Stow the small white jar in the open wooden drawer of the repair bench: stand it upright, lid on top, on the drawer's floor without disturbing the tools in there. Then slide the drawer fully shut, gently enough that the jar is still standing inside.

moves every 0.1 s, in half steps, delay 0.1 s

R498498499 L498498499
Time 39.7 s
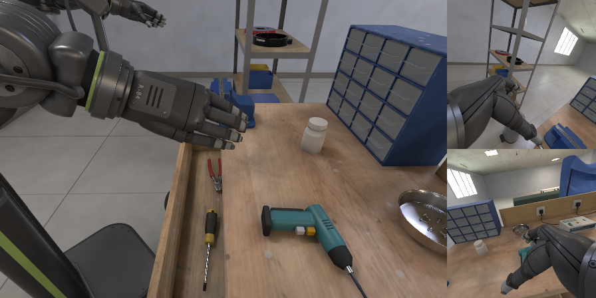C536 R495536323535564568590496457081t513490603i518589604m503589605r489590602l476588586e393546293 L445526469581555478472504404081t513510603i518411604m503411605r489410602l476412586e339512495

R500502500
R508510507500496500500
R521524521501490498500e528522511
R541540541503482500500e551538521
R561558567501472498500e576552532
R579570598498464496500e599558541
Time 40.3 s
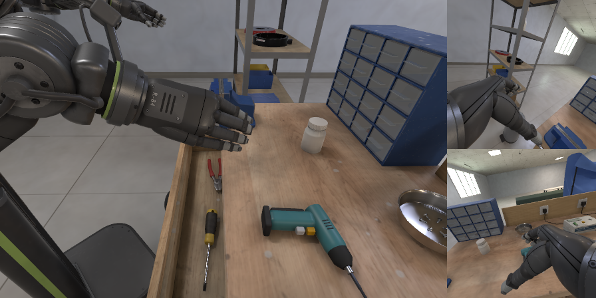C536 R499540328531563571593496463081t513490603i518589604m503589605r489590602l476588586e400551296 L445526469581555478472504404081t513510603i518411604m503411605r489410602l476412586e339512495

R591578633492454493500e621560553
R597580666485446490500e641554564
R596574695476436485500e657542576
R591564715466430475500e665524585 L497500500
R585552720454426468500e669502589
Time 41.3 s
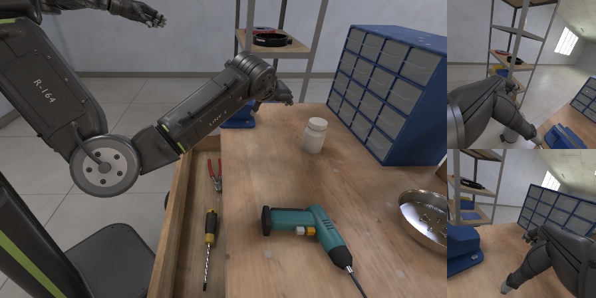C536 R533566396500591542581476554081t513490603i518589604m503590605r489590602l476588586e457556324 L445526469581555478472504404081t513510603i518411604m503411605r489410602l476412586e339512495

R587494522423460449500e595416540
R587484494429468454500e577420530
R580480475439476460500e559430520
R567478466451484468500e542444513
R549480468464490477500e529458507
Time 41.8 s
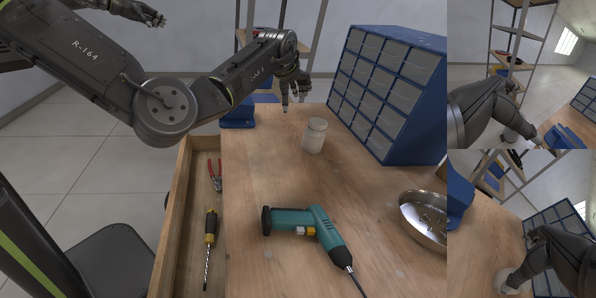C536 R554565400530595489552493585081t513490603i518589604m503590605r489590602l476588586e479537333 L445526469581555478472504404081t513510603i518411604m503411605r489410602l476412586e339512495

R528486477478494486500
R512492489
hold
hold
hold
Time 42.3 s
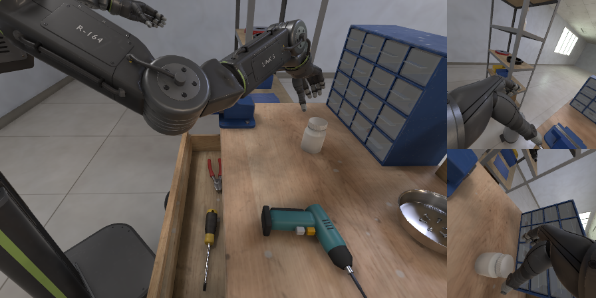C536 R560563396538590479548500588081t513490603i518589604m503590605r489590602l476588586e481534333 L445526469581555478472504404081t513510603i518411604m503411605r489410602l476412586e339512495

hold
hold
R496498499
R494496498
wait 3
R501510498502500504500
R510524495503500508500t500501500i500499500r500499500
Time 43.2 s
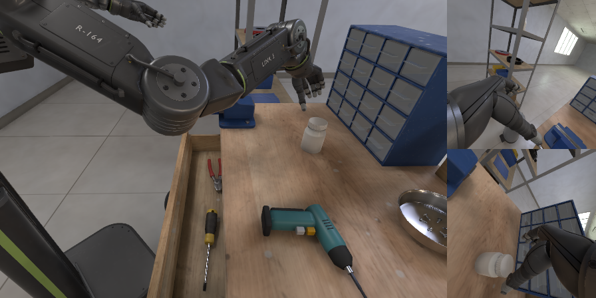C536 R559564396538590479548500588081t513490603i518589604m503590605r489590602l476588586e481534333 L445526469581555478472504404081t513510603i518411604m503411605r489410602l476412586e339512495

R521548491508500512500m500499500
R529566488509500514500t500502501i500498501m500497500r500498500l500498501
R532582485506500511500r500498500
R530586484t500503501i500496501m500498500r500498500
R523580486502502501500t500506501i500497501r500497500l500498501
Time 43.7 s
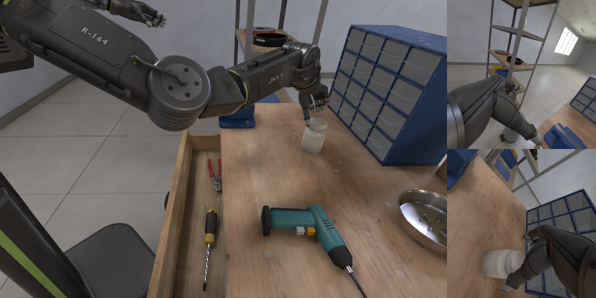C536 R565578394530594483548500588081t513492604i518586605m503587605r490587602l476586587e481536339 L445526469581555478472504404081t513510603i518411604m503411605r489410602l476412586e339512495

R517568486t500511502i500496501m500499500r500497500
R511548491t500501500i500499500l500499501
R507528492500500500500t500506501i500496500m500497500l500499501
R503514497t500496499i500501499l500502499
Rl500499500
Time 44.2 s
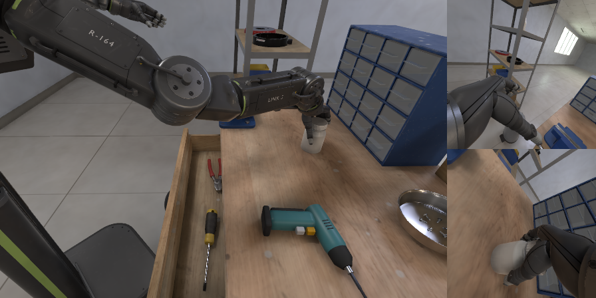C536 R569588392529594484549500587070t513500605i518581606m503584605r490584602l476585588e481537344 L445526469581555478472504404081t513510603i518411604m503411605r489410602l476412586e339512495

hold
Rt500501500i500497500m500497500r500497500l500498501
Rt500508500i500491500m500492500r500492500l500496502
Rt500512500i500488500m500488500r500488500l500492503
Rt500510500i500490500m500489500r500489500l500491502
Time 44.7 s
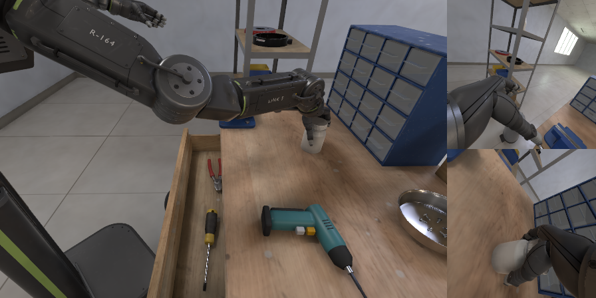C536 R569589392529594483549500587059t513503605i518574605m503576605r490576602l477578591e481536344 L445526469581555478472504404081t513510603i518411604m503411605r489410602l476412586e339512495

Rt500503500i500495500m500495500r500495500l500496501
Rt500503500i500498500m500501500r500495500l500496500
Rt500513500i500494500m500499500
Rt501522498i500490500m500496500
Rt501523497i500488499m500494499
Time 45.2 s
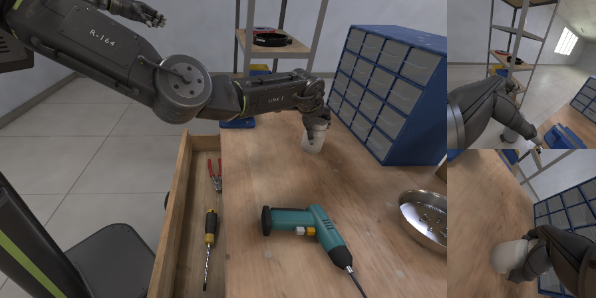C536 R569589392529594483549500587053t513507605i518573605m503573605r490568602l477570592e481537344 L445526469581555478472504404081t513510603i518411604m503411605r489410602l476412586e339512495

Rt501522497i499485499m500492499r500498500l500498500
Rr500496500
hold
hold
R493484499
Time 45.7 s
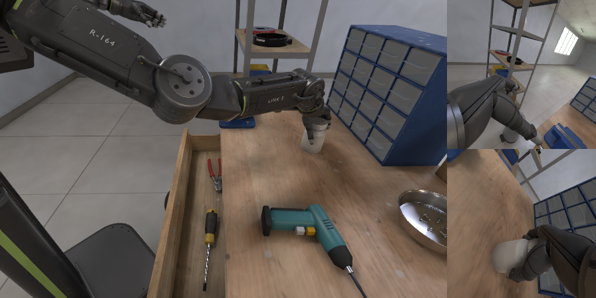C536 R569589392529594483549500587052t513508605i518572605m503572605r489567602l477568592e481537344 L445526469581555478472504404081t513510603i518411604m503411605r489410602l476412586e339512495

R489468498501498498500
R474450493500496497500
R455444487500492500500
R424452481500486500500
R398468477500478500500
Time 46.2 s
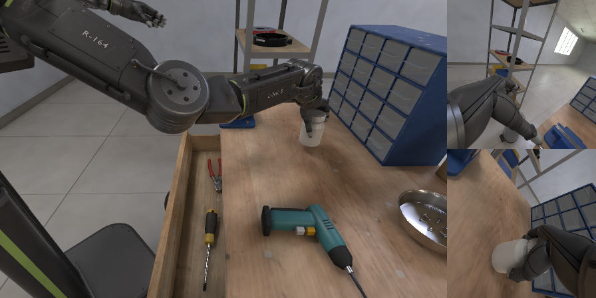C536 R563580391531594485545500589052t513508605i518572605m503572605r489567602l477568592e479537333 L445526469581555478472504404081t513510603i518411604m503411605r489410602l476412586e339512495

R376484472500472500500
R366494471500470503500
R362498470500468503500
R361500471500468503500
R361500471500466503500
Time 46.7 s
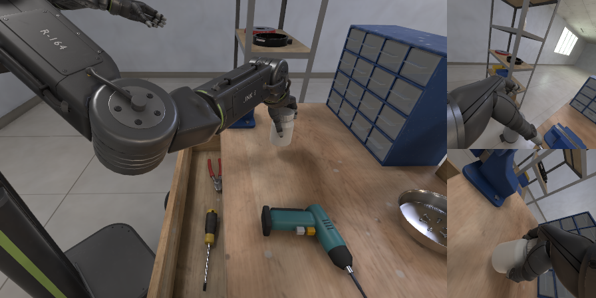C536 R536578385535593491526499597052t513508605i518572605m503572605r489566602l477568592e470534308 L445526469581555478471504404081t513510603i518411604m503411605r489410602l476412586e339512495

R358500472500466503500
R359500470500466503500e456450422
R359500470500466503500e447464430
R362500470499468502500e438484440
R366504471499470502500e433494447
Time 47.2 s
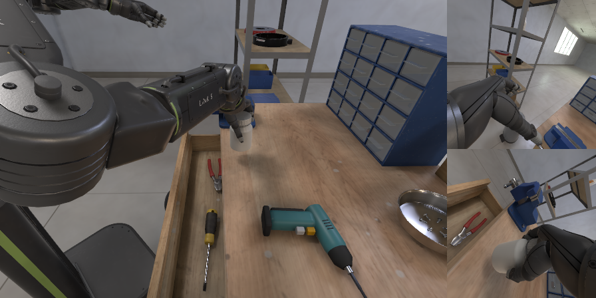C536 R507578379535594500501499600052t513508605i518572605m503572605r489566602l477568592e459525291 L445526469581555478472504404081t513510603i518411604m503411605r489410602l476412586e339512495

R382520474499474502500e435506459
R399538479499480502500
R424562484499488502500
R444574488499494502500
R463568491t500522497m501493499r501497499
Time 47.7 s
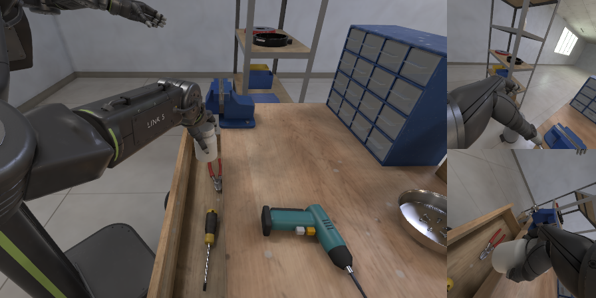C536 R487587375535594504488500599052t513508605i518572605m503572605r489566602l477568592e447528285 L445526469581555478472504404081t513510603i518411604m503411605r489410602l476412586e339512495

R476552495
R486530495
hold
R496502499
hold
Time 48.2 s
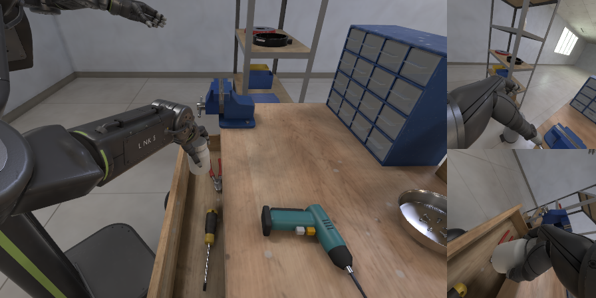C536 R484595374534594504488500599052t513507605i518572605m504572605r490566602l477568592e445531285 L445526469581555478472504404081t513510603i518411604m503411605r489410602l476412586e339512495

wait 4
R500498500
hold
hold
hold
R498512499
R498530499
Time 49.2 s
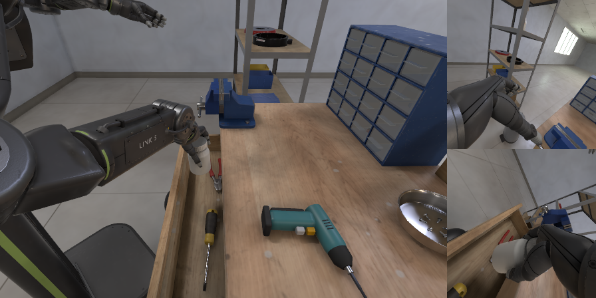C536 R484595374534594504488500599052t513507605i518572605m504572605r490566602l477568592e445531285 L445526469581555478472504404081t513510603i518411604m503411605r489410602l476412586e339512495

R498558499
R497582500
R497600500
R497608500e497548534
R497604500e498546536
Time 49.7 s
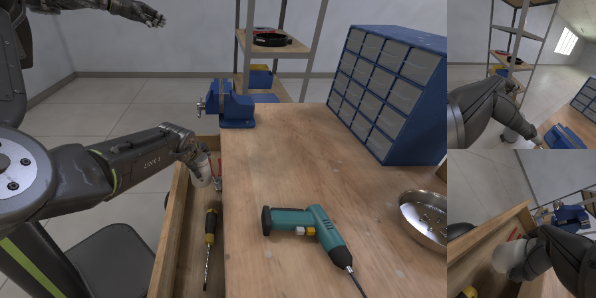C536 R485610374534594504488500599052t513507605i518572605m504572605r490566602l477568592e445537288 L445526469581555478472504404081t513510603i518411604m503411605r489410602l476412586e339512495

R497594500e501542535
R497572500e503532527
R497550497e504522520
R497530497e502512513
R498516499e502506510
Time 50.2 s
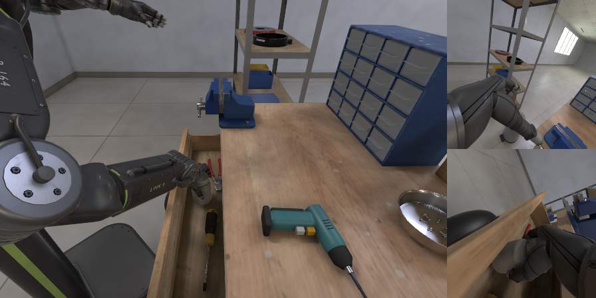C536 R485628374534594504488500599052t513507605i518572605m504572605r490566602l477568592e445545295 L445526469581555478472504404081t513510603i518411604m503411605r489410602l476412586e339512495

Re500504506
hold
hold
R498500499t500511499i500493500m500496500r500499500
Rt501500500i500500501m500499500r500499500
Rt500499500i500501500m500501500r500501500l500501500
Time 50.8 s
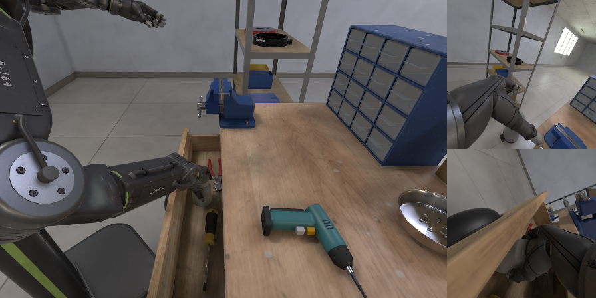C536 R484629374534594504488500599053t512507605i518572605m503572605r490567602l477568592e445545296 L445526469581555478472504404081t513510603i518411604m503411605r489410602l476412586e339512495

Rt500499500i500502500m500502500r500502500l500502500
Rt500499500i500502500m500503500r500503500l500503500
Rt500498500i500503500m500503500r500503500
Rt500494500i500505500m500506500r500510500l500508499
Rr500511500l500508498
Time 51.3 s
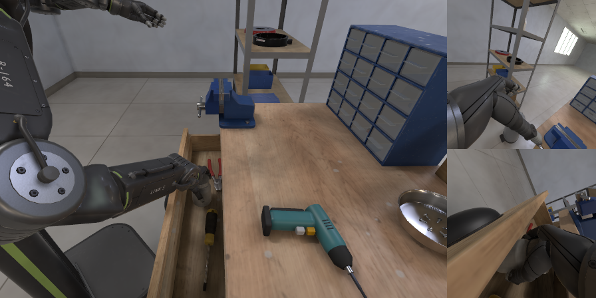C536 R484629374534594504488500599062t513503605i518577606m503577606r489572602l477573592e445545296 L445526469581555478472504404081t513510603i518411604m503411605r489410602l476412586e339512495

hold
Rl500503499
R497496500502500501500t500496500i500504500m500504500r500504500l499506498
R498490499r500504500
R498474499l499504498
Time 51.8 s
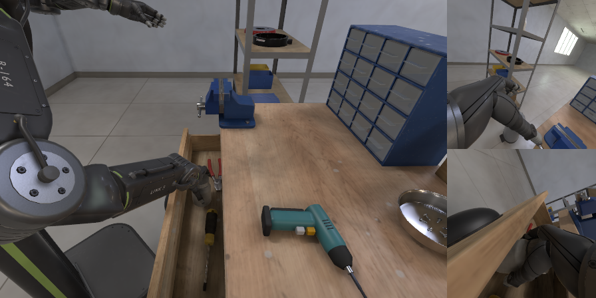C536 R484628374534594505488500599075t512496605i518583606m503583606r489583602l477581589e445545296 L445526469581555478472504404081t513510603i518411604m503411605r489410602l476412586e339512495

R500450500
R497424500e494474473
R495404503e492468469
R481406513503502500500t500499500i500501500m500501500r500501500l500504498e478480473
R461422530508504497500e454508486
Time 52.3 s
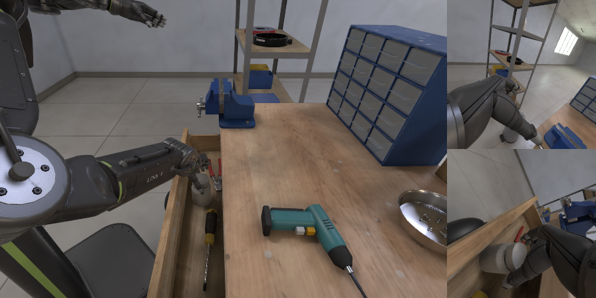C536 R484613375534594505488499599077t512495605i518584606m503584606r489584602l477582589e444540290 L445526469581555478472504404081t513510603i518411604m503411605r489410602l476412586e339512495

R435448550514508496500t500498500i500502500m500503500r500503500l500504498
R414472568519512493500r500502500
R401488581522516493500t500497499i500502499m500503499r500503500l499503498
R393494587523516491500
R393498587523516491500t500497499i500504499m500503500r500503500l500503499
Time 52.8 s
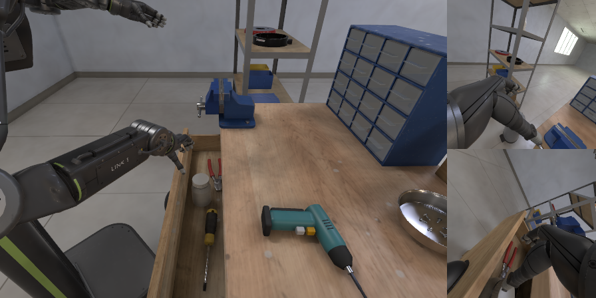C536 R467607389538591514496487599081t512491604i518584606m503587605r489588602l477585587e421553295 L445526469581555478472504404081t513510603i518411604m503411605r489410602l476412586e339512495

R395504584525516493500
R410524573526518491500i500505499
R431552554529520491500
R455584533533522489500
R475612513535522488500
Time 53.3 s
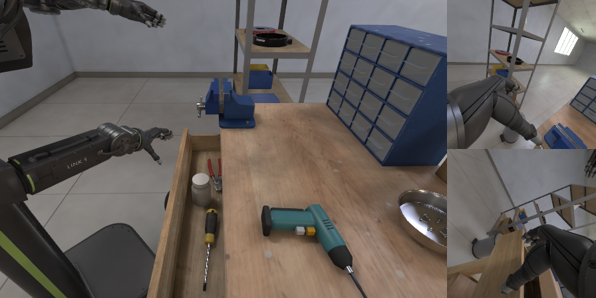C536 R450614404547585525508467594081t512490603i518589604m503590605r489590602l477588586e394560310 L445526470581555478472504404081t513510603i518411604m503411605r489410602l476412586e339512495

R486626501537524487500
R493630496535524488500
R497614495530522489500
R497586495522516493500
R497554495514510496500
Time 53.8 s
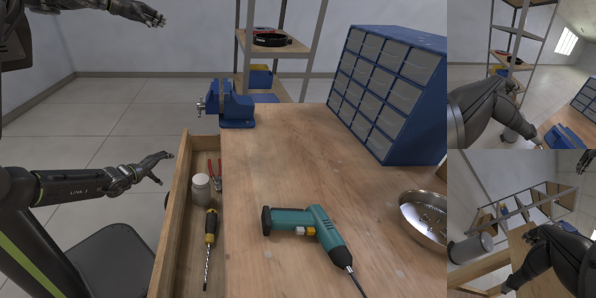C536 R449638405559572536519445581081t512490603i518589604m503590605r489590602l477588586e395566323 L445526470581555478472504404081t513510603i518411604m503411605r489410602l476412586e339512495

R498526496507504498500
hold
R498502499
R498500499
hold
hold
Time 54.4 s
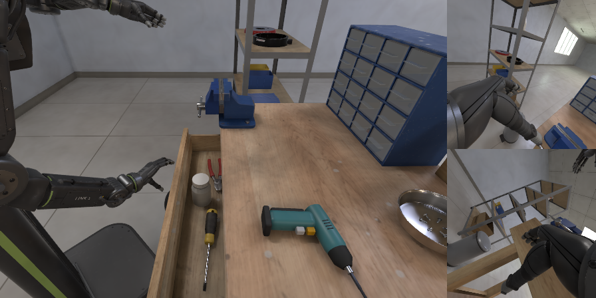C536 R449642404560571537520442579081t512490603i518589604m503590605r489590602l477588586e396568326 L445526470581555478472504404081t513510603i518411604m503411605r489410602l476412586e339512495

hold
R500500497
hold
R501502498
R501500498
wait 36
R504500498
R511500499
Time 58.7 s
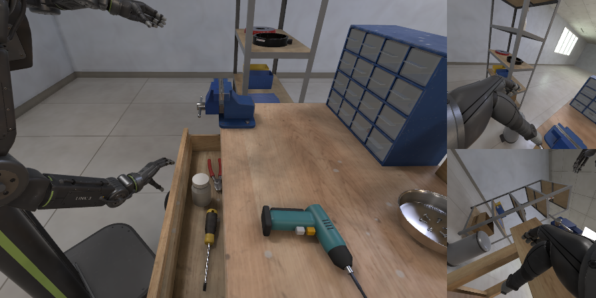C536 R449642404560571537520442579081t512490603i518589604m503590605r489590602l477588586e397568326 L445526470581555478472504404081t513510603i518411604m503411605r489410602l476412586e339512495

R524498500
R537498500500502500500
R551498499
R559498499
R569498499
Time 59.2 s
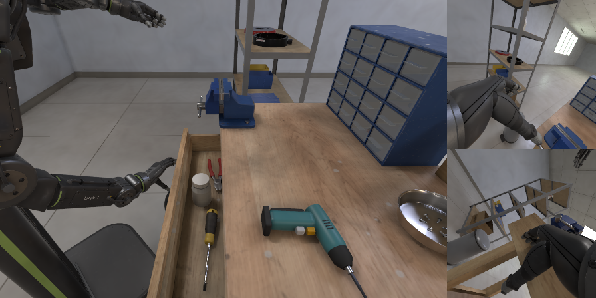C536 R455642404560571537520442579081t512490603i518589604m503590605r492590602l477588586e400569326 L445526470581555478472504404081t513510603i518411604m503411605r489410602l476412586e339512495

R587498501r498500500
R597500502500502500500r495501500l497500500
R599500502r494502500l496500500
R598500500r493502500
R598500500l495502500
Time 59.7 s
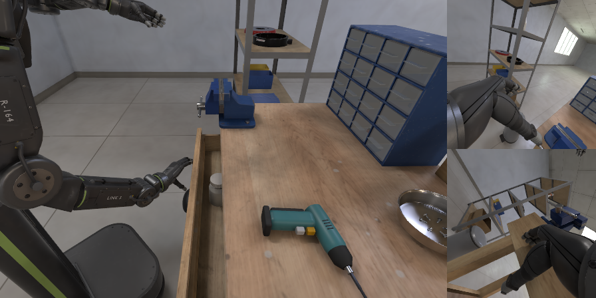C536 R473642405561570537518442579081t512490603i518589604m504590605r493589602l478587585e414571328 L445526470581555478472504404081t513510603i518411604m503411605r489410602l476412586e339512495

R596500499r495503500
R595498501r494503500
R592498501l496499501
R588498500r493503500
R577498500r493503499l497498501
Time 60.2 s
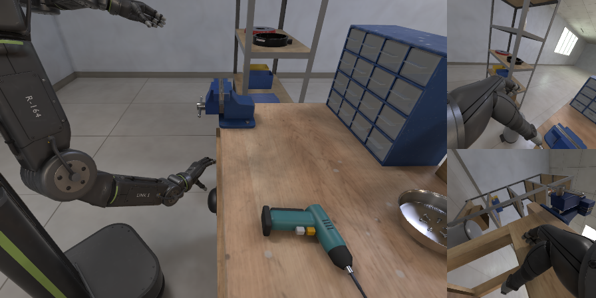C536 R491642405561570537518442579081t512490603i518589604m503590605r492589603l476588585e428570332 L445526470581555478472504404081t513510603i518411604m503411605r489410602l476412586e339512495

R567498500r492503499
R554498499r492503499
R547498498r492503499l498499500
R540498497l498500500
R535498496l498501499
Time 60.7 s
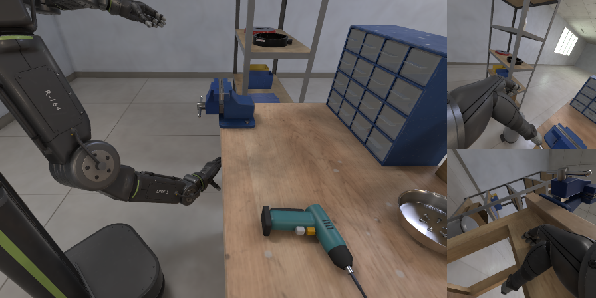C536 R501642405561570537518442579081t512490603i518589604m503590605r491589602l475588585e435570335 L445526470581555478472504404081t513510603i518411604m503411605r489410602l476412586e339512495

R531498498r492503499l499497501
R528498498l499499500
R523498498r491503499l500495503
R518496497
Rl500495503
